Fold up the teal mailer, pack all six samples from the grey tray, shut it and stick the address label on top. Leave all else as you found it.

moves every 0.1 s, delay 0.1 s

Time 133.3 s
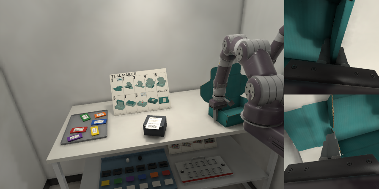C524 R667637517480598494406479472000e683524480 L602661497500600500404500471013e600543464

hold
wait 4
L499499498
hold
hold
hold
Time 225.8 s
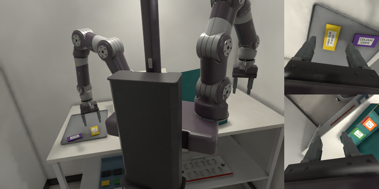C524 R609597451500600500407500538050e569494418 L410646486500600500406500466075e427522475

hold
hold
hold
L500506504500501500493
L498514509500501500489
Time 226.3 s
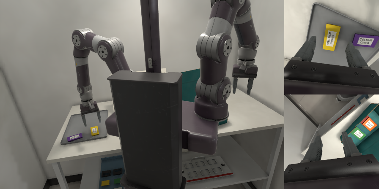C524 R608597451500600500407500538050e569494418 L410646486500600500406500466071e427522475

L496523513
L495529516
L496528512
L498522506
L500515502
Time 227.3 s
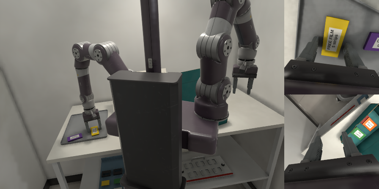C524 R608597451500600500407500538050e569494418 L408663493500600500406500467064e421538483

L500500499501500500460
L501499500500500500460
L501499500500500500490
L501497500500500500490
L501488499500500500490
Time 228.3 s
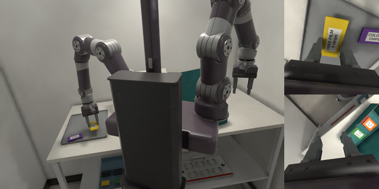C524 R609597451500600500407500538050e569494418 L408653493500600500406500467044e424530480

L500499500
hold
L501497500
L501485500
L505473500
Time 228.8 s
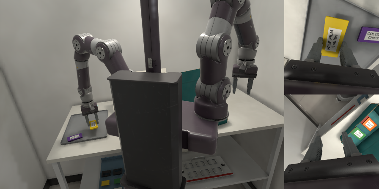C524 R608597451500600500407500538050e569494418 L408651493500600500406500467044e425528480

L520469503
L538471508
L554479515
L563487520
L566490524500500499500
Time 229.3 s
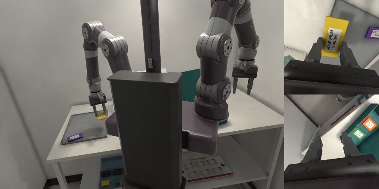C524 R609597451500600500407500538050e569494418 L425638497499600500406499467044e439516479

L565490526
L565490522
L567490516
L569489508500499498500
L570489500
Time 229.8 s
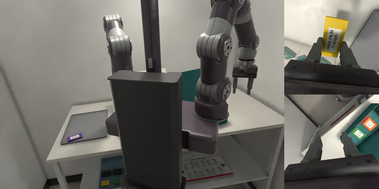C524 R609597451500600500407500538050e569494418 L459633508498600500406498466044e462511485

L569489491
L568489484500500498500
L565489476
L562489468
L558489460
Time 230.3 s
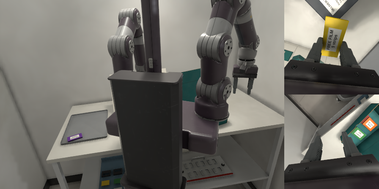C524 R609597451500600500407500538050e569494418 L494627501498600501406499466044e483506478

L554491456499500498500
L554500462
L556510472
L560517487498499499500
L564519500
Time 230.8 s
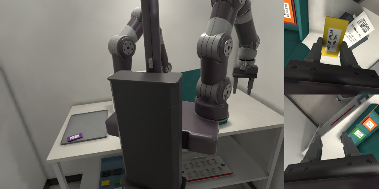C524 R609597451500600500407500538050e569494418 L524627483499600501406499466044e499506467

L566517512
L566513520500500498500
L566511524
L566511525
L564513525
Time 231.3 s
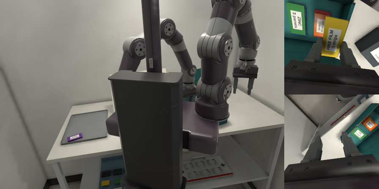C524 R609597451500600500407500538050e569494418 L558635491498600500406498465044e521520472

L559516524
L546527518
L531538512
L516543506
L506540502
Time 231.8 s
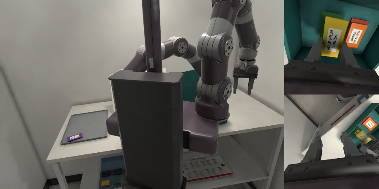C524 R609597451500600500407500538050e569494418 L582649501498600500406498465044e536542479

L500529500
L499517499
L499507500
hold
hold
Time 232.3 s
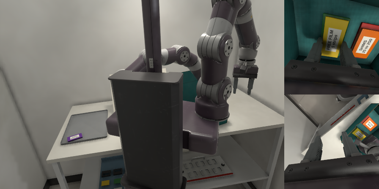C524 R609597451500600500407500538050e569494418 L583659501500600500406500465044e539552480

hold
hold
L499500499500499500516
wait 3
L499497500
L499486500
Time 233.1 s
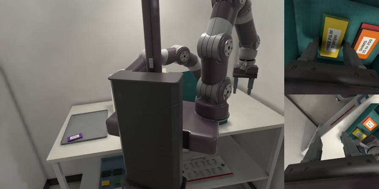C524 R609597451500600500407500538050e569494418 L583659501500600500407500464060e539552480

L497473499
L491458496
L481450492
L463458484
L447472477500500501505
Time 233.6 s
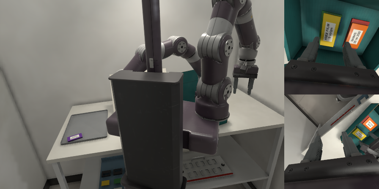C524 R609598451500600500407500538050e569494418 L580644499501600500407501464060e534538478

L437482472
L433486471499500501505
L432489471
L432488473500500501505
L432484481
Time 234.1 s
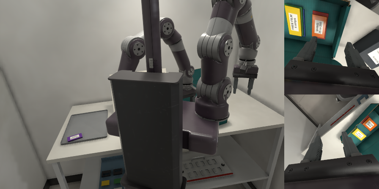C524 R609597451499600500407500538050e569494418 L549634486501600500407501464070e517517470

L432480492
L435480506
L438484517
L442495531499498502500
L444506540499494502500
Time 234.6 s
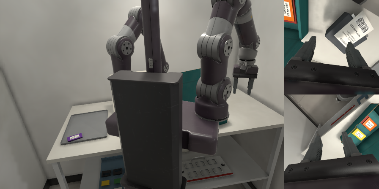C524 R609597451500600500407500538050e569494418 L516625485502600501407502465075e494504467

L443512540500486502500
L439513536501479502500
L434513528501476502500
L430513519501474502500
L429512510501473502500
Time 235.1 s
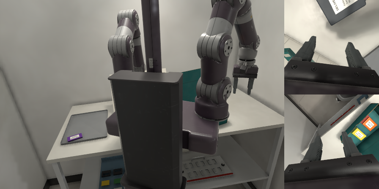C524 R609597451500600500407500538050e569494418 L485630504502600499419501441075e479508481

L429512502501473502500
L429512493500474502500
L430513484500474502500
L432512476500473502500
L435512469500473503500
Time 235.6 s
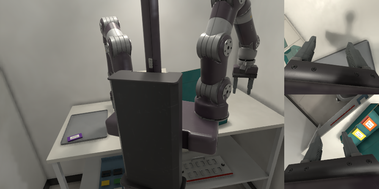C524 R609597451500600500407500538050e569494418 L449637505502600500455501411075e455513486

L440512462499474502500
L444511458499474502500
L444510460499474502500
L441509466499474502500
L435507475499474501500
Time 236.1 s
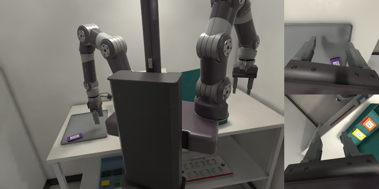C524 R609597451500600500407500538050e569494418 L418643487501600501501501400075e432519475

L433506484499474501500
L442505490499478502500
L457503493499484502500
L477501496499491502500
hold
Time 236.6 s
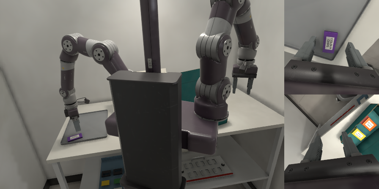C524 R608597451500600500407500538050e569494418 L388646479501600501540500408075e417527467

L500499499500500501500
L501499500
hold
hold
hold
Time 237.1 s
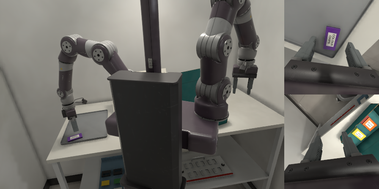C524 R608597451500600500407500538050e569494418 L386646478500600500542500409075e416528467

L501506500500500500487
L502515501500500500484
L502524503
L503529503
L502527502
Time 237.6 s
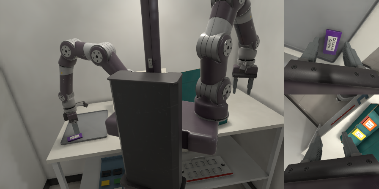C524 R608597451500600500407500538050e569494418 L386654479500600500543500409059e414532468

L502522501
L502515500
L501509500
hold
hold
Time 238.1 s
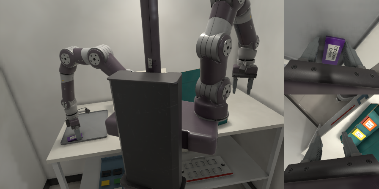C524 R608597451500600500407500538050e569494418 L386663480500600500542500409059e410541470

L501499499
L501499499500500500460
L501499500500500500460
L501499500500500500460
L501499500500500500490
L501494500500500500490
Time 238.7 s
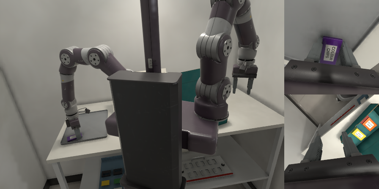C524 R608597451500600500407500538050e569494418 L386663480500600500542500409044e410541470

L501483500500500501490
L501475500
L501472499
L501478499
hold
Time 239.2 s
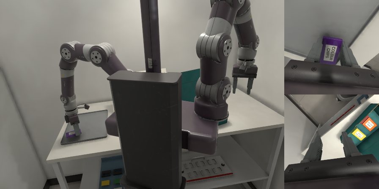C524 R608597451500600500407500538050e569494418 L386655480499600500542501409044e413534469

L500497500
hold
hold
L514497505500507500500
L530494511500515500500
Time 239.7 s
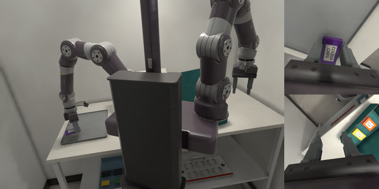C524 R608597451500600500407500538050e569494418 L386652480500600500542500409044e414532468

L548490517500523500500
L561488521500530499500
L567487524500533499500
L567487525500534499500
L564486529500534499500
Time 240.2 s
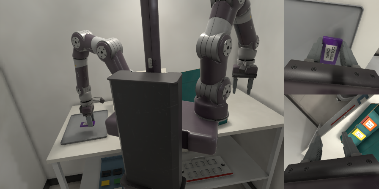C524 R608597451500600500407500538050e569494418 L411648489499600500501500400044e428524477

L562485532500533498500
L561483532500533498500
L561483529501533498500
L563483523501533499500
L565482516500532499500
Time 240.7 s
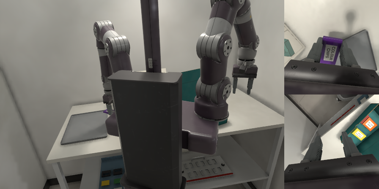C524 R609597451500600500407500538050e569494418 L443640505499600500444499417044e452516487

L567481508500532498500
L569482502500531498500
L569482493499525498500
L567482485499516498500
L562483474
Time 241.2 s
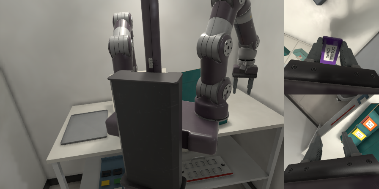C524 R609597451500600500407500538050e569494418 L478630508498600500409498458044e476508483

L556485463500502498500
L547489453
L542494448
L547502456498500498500
L555510468
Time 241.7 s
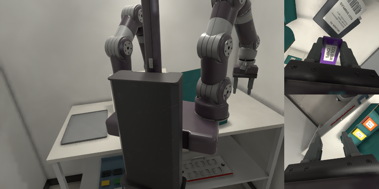C524 R609597451500600500407500538050e569494418 L506624488498600502407499464044e489503467

L562515475
L564516480
L565517492
L564518507
L563519517
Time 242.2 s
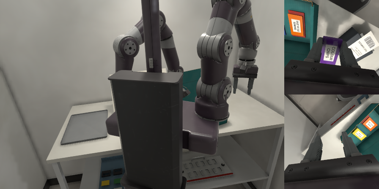C524 R609597451500600500407500538050e569494418 L538631476498600500406499465044e511511464

L560522522
L548531519
L534539514
L518543507
L506540502
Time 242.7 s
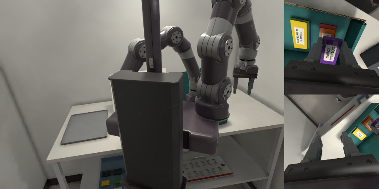C524 R609598451500600500407500538050e569494418 L565646485498600499406498465044e530530471

L500529500
L499516500
L499506500
L499501500
hold
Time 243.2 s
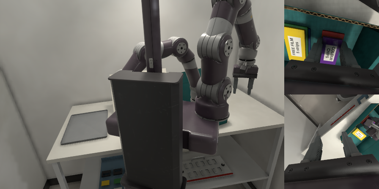C524 R609597451500600500407500538050e569494418 L567659486500600500406500465044e535541473

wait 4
L498499500
hold
hold
hold
L499499499500500500515
hold
hold
hold
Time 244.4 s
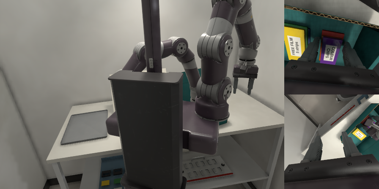C524 R609597451500600500407500538050e569494418 L567659486500600500407500464059e535541473

L499493500
L499481500
L499468500
L498459499
L498458499
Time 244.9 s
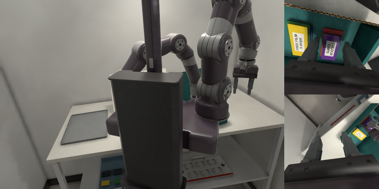C524 R609597451500600500407500538050e569494418 L567652486500600500407500464059e533535472

L499462499
L500473500
L499487500
hold
hold
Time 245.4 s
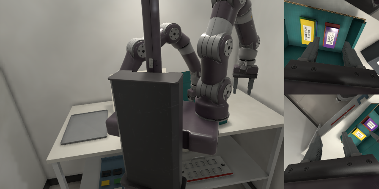C524 R609597451500600500407500538050e569494418 L567636486500600500407500464059e527524470

hold
B499496504
B498488512
B497478521
B496469529
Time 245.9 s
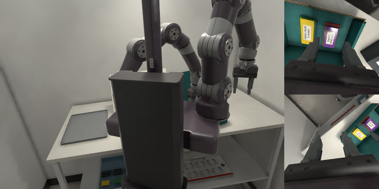C524 R609597452500600500407500536050e571494418 L566636486500600500407500463059e528524469

B494461537
B494454545
B493447552
B493442557
B493437561
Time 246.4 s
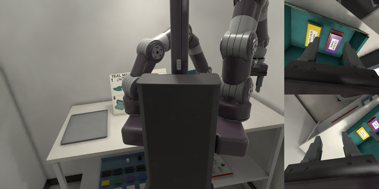C524 R622597455500600500403500523050e589494417 L575636483500600500413500450059e539524461

B493433564
B492431566
B492431567
B492431567
B493432566
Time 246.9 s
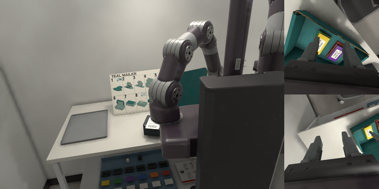C524 R642597465500600500400500499050e617494420 L590636481500600500427500431059e559524451

B493435563
B493440559
B493445554
B494451548
B494458540
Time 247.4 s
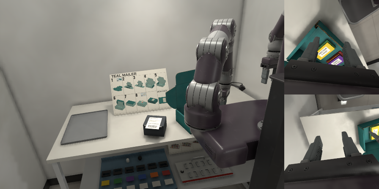C524 R658598478500600500403500477050e643494429 L603636482500600500444500417059e579524446

B495466532
B496475525
B498484516
B499492507
hold
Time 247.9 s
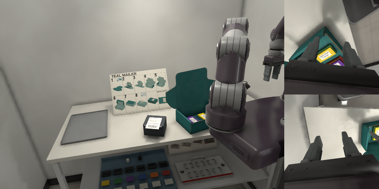C524 R664598486500600500406500467050e655494435 L609636484500600500454500411059e589524446

hold
hold
hold
R489498503501495499500 L492496499502507500500
R475495507503489499496 L481491498503514500503
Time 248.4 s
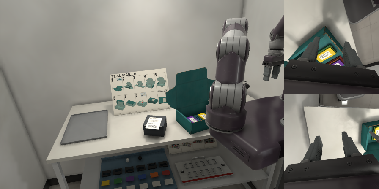C524 R664597487500600500406500466050e656494436 L609636484500600500454500411059e590524446

R460492510505484498500 L470487496505521500500
R451490513506480497494 L465486496506525500495
R446490515507477497500 L461484496507529500500
R445491516507476498495 L459482497507532500500
R444490517507475499500 L457482496508533501500
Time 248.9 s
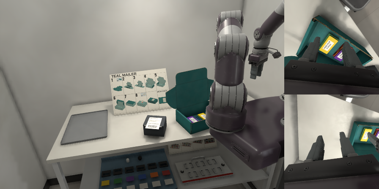C524 R644594493504600508420508440040e652494435 L594630483502600509424508435057e580516440

R443490516507475498494 L456482497508533501500
R443490516507475498500 L456482496508533501500
R443491516507476498495 L456481496507533501497
R443491516507476499500 L456482496507532501507
R443490516507475498494 L457482497508532501500
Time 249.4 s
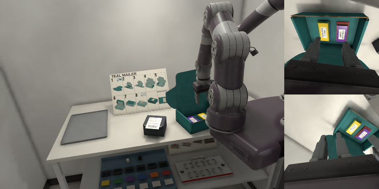C524 R615589502503598522453521414024e644495440 L572621482511597520401513492054e565509430

R444490517507475498500 L458482499508533501500
R444490517507475498494 L460483501509533501497
R444490517507475498500 L464484509512532501507
R444491517507476498496 L469484518514532501500
R445491517507476499500 L473485527517531500500
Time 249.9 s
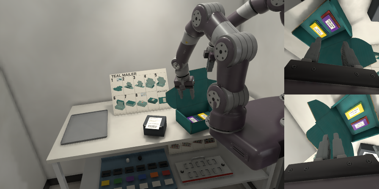C524 R585584511496594533495533406012e631500448 L551612483524594526414508550051e554509422

R448491516507477499493 L477486532519530500500
R457492513506481499500 L480487533519528500500
R468494509505485499500 L483488530518526500500
R483496504 L487489525515521500500
Re497503501 L490491520512516500500e483507517
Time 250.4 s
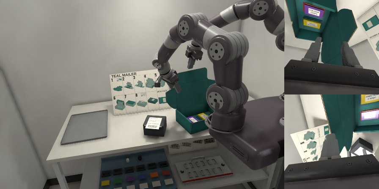C524 R561581518487591539530541414000e619507453 L538605499541583536452486587051e543517429

R501498499501499501500 L496495512507509500500e488502512
L500498504503503500500e495501505
Le500501501
hold
hold
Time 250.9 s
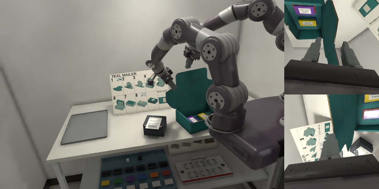C524 R559580519485591540532542415000e618507453 L535603505547579539466476591051e538519433

hold
R502499500
R503499501 L503500499
hold
hold
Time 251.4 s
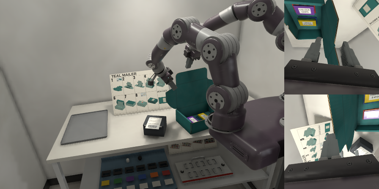C524 R560580519485591540532542415000e619507453 L536603504547579539466476591051e538519433

hold
L506508503499500500500
L512519507497501499500
L516526510496501499500
L516527509496500499493
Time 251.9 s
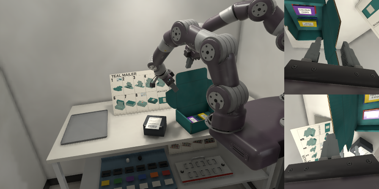C524 R560580519485591540532542415000e619507453 L539608507548580536466479592051e538521436

R502499499 L514518499497500500500
R502500497 L510508489499500500468
R500506489 L508501485
R498514481 L506500486500500500486
R497524479 L504499492
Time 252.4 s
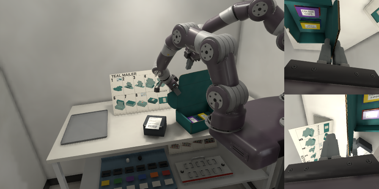C524 R559582517485591540532542415000e619507453 L544615504549581533466482592007e540524438

R497531479500501500500
R500521483 L501500500500500500500
R504506486
R507500485e503492494 Le500501500
R507500483
